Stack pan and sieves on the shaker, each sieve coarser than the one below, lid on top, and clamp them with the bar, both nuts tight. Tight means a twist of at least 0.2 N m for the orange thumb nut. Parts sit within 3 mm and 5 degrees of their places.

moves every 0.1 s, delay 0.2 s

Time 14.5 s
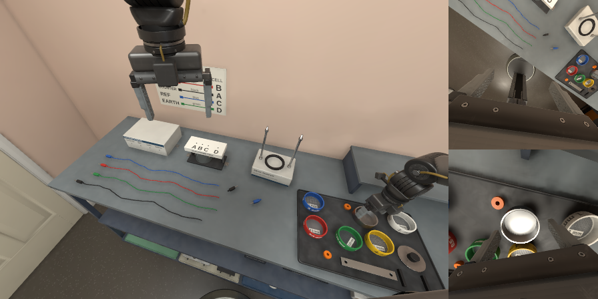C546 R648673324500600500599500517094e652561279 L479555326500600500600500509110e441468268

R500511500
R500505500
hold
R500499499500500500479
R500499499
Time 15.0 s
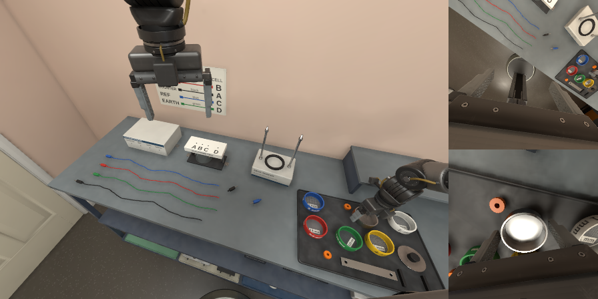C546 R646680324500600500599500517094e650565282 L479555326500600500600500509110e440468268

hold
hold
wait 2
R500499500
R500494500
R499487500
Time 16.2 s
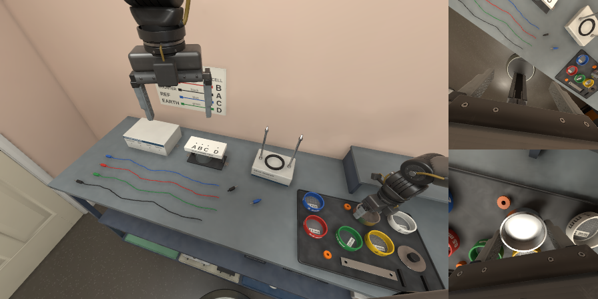C546 R644671325500600500598500519081e651561279 L479555326500600500600500509110e440468268

R449485519500490500500
R448485519500490500500
R449485519500490500500
R448485518500489500500e476491533
R449485518500490500500
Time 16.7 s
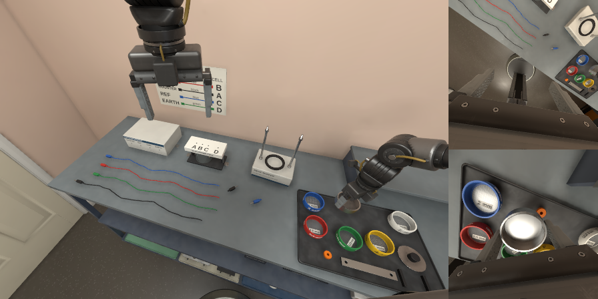C546 R622662333500600500594500534081e646557289 L479555326500600500600500509110e441468268

R448485519499490500500
R448486519499490501500
R448487520500489501500
R448489520500489500500
R449492519500489500500e460495532
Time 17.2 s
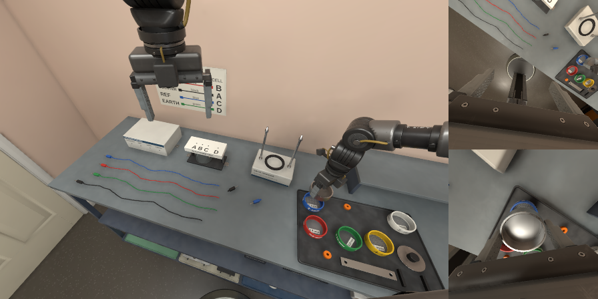C546 R599656341501600500588500548081e633555306 L479556326500600500600500509110e441468269

R448494520500490500500e457495530
R448497520500490500500
R448499520500490500500
R451499520501490500500
R458500517501491500500
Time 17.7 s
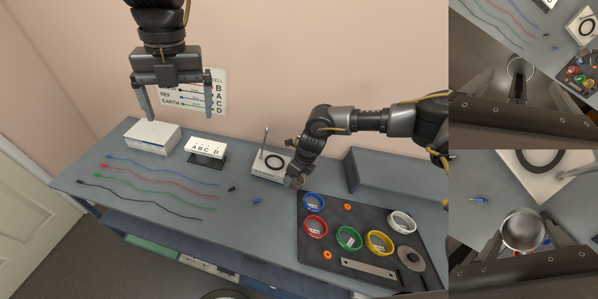C546 R571652352500600499576500565081e613553320 L479555326500600500600500509110e441468268

R469500512500494500500
R480499507500496500500
R491499504
hold
hold
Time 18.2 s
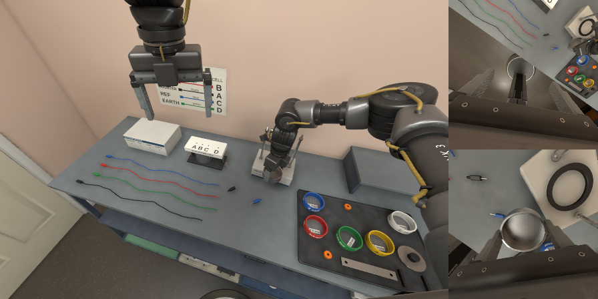C546 R553652360501600500567500574081e596554328 L479555326500600500600500509110e441468268

hold
hold
hold
R502501504
R505502511
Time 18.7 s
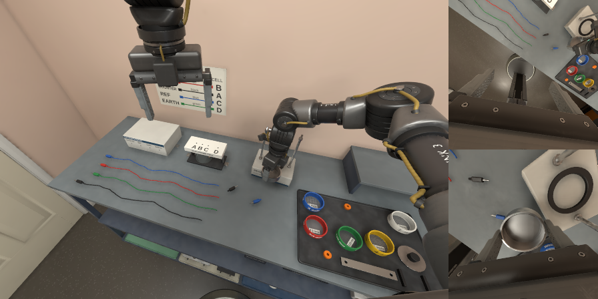C546 R552652360500600500567500574081e595554328 L479555326500600500600500509110e441468268

R510504521e493502502
R515506531e488502503
R518508538e483506503
R518509541501501500500e478511505
R517509539e472513506
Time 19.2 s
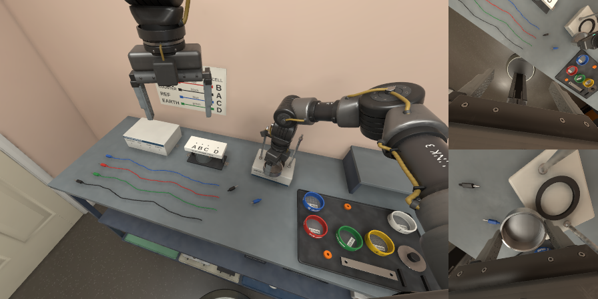C546 R556653369500600499567500574081e592554329 L479555326500600500600500509110e440467268

R515509536e467515505
R511505528
R507503518
R503500509
hold
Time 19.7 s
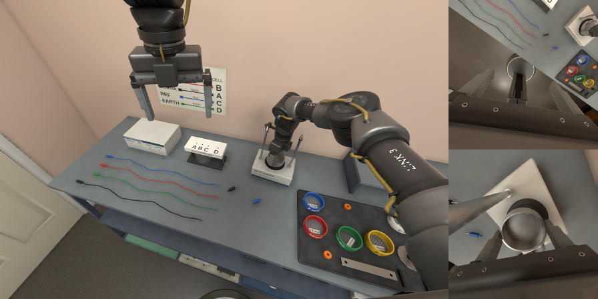C546 R564658386500600500567500574081e578561331 L479555326500600500600500509110e441468268

hold
hold
hold
hold
R500503500
R501507499
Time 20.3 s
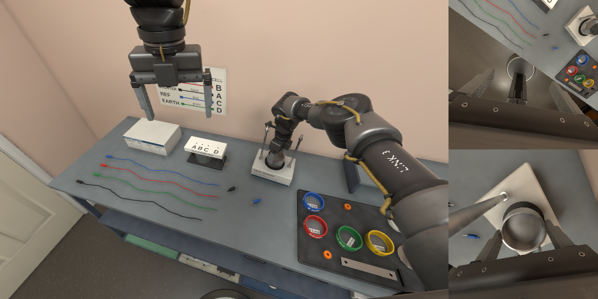C546 R564658388500600500567499574081e575563331 L479555326500600500600500509110e441468268

R501510499
R501510500
R500509500
R500507500
R500504500
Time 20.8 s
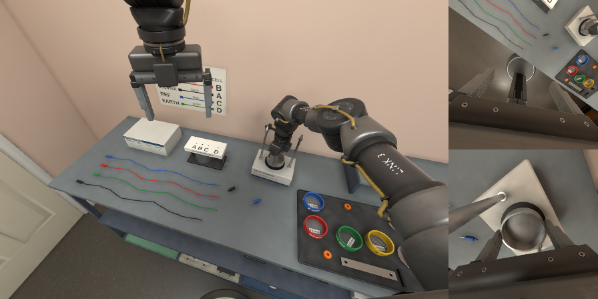C546 R565662388500600500568500574081e574565331 L479555326500600500600500509110e440468268

hold
hold
hold
R500500500500500500513
hold
R500494500
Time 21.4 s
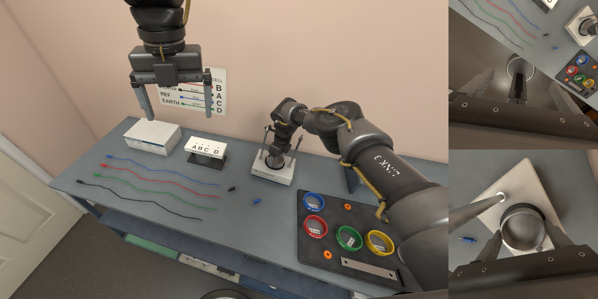C546 R565663388500600500568500574081e573567331 L479555326500600500600500509110e441468268

R499487498
R497479493
R493475483
R488475470
R484478457
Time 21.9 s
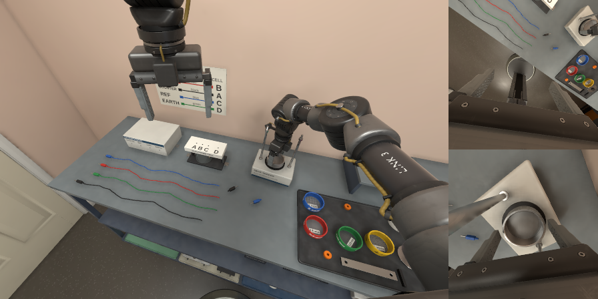C546 R564659387500600500567499574094e577563331 L479555326500600500600500509110e441468268

R484483450e538481492
R489486447e536485491
R501492446e538491488
R516500447e542497484
R529507453
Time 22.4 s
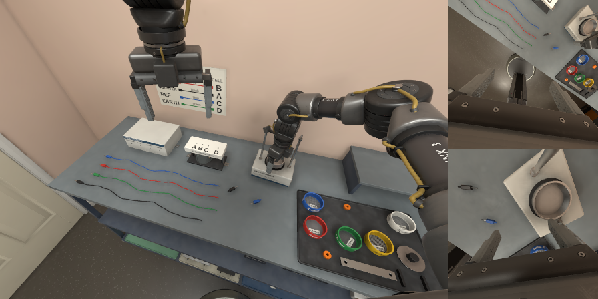C546 R557649367500600501567499574094e595552328 L479556326500600500600500509110e440468269

R538512459
R542515462
R543515463
R542515464
R542515464
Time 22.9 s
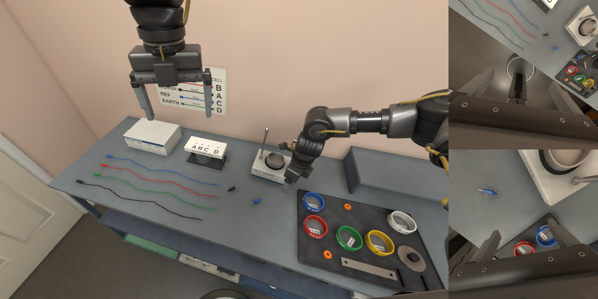C546 R571652345500600501568499574094e617553318 L479555326500600500600500509110e440468268

R542515464
R543515464e536505464
R542514465e534504462
R542514464e533504459
R541514464e532505456
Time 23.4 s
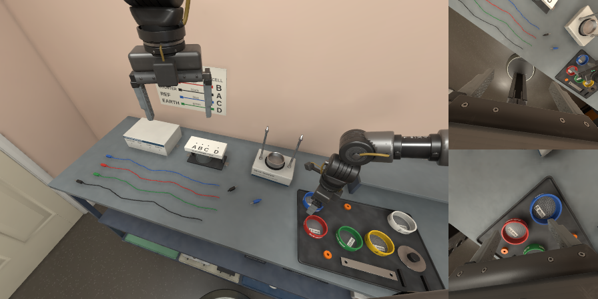C546 R590658329500600500568499574094e637557302 L479555326500600500600500509110e441468268

R542514464e528503456
R539513467e524504457
R535512471e520506459
R525509478e514506468
R516505486
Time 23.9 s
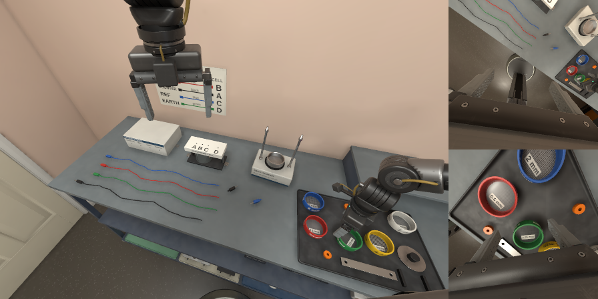C546 R613666310500600500567500574094e651559281 L479555326500600500600500509110e440468268

R507502494
hold
R500500501
hold
hold
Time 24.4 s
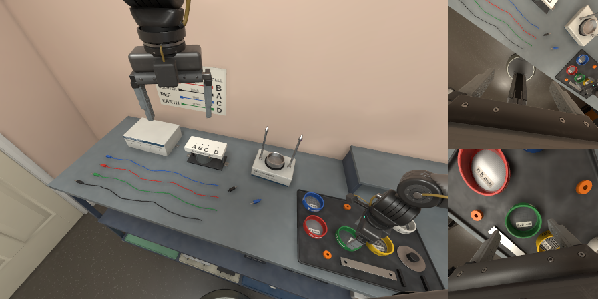C546 R620669304500600500568500574094e655561271 L479555326500600500600500509110e440468269

hold
R499505500
R499511500
R499518500
R499523500
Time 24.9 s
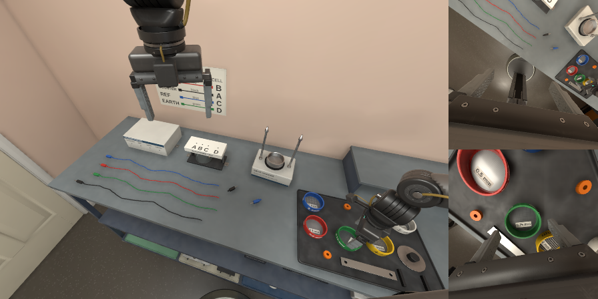C546 R620670304500600500568500574094e655561272 L479555326500600500600500509110e440468269

R500521500
R500516499
R500508499
hold
hold
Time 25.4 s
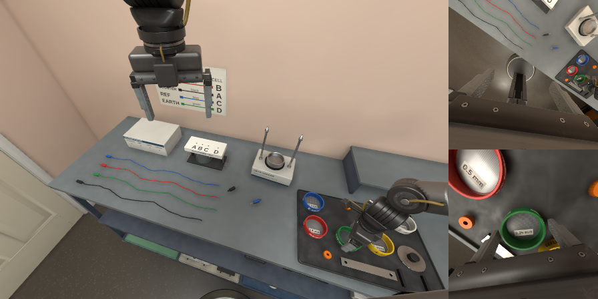C546 R620678304501600500568500574094e653565275 L479555326500600500600500509110e440468268

R499499500500500500479
hold
hold
R500500500
hold
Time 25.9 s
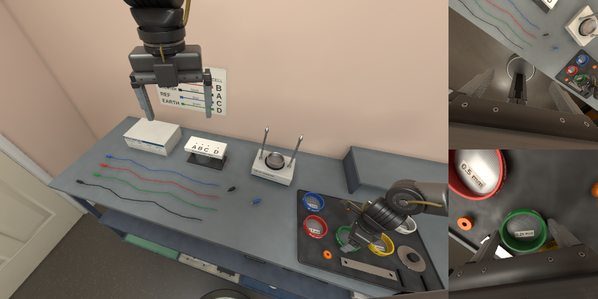C546 R620680304500600500568500574086e653565276 L479555326500600500600500509110e441468268

hold
R500499500
R500493500
R500484500
R497470502
R493459505
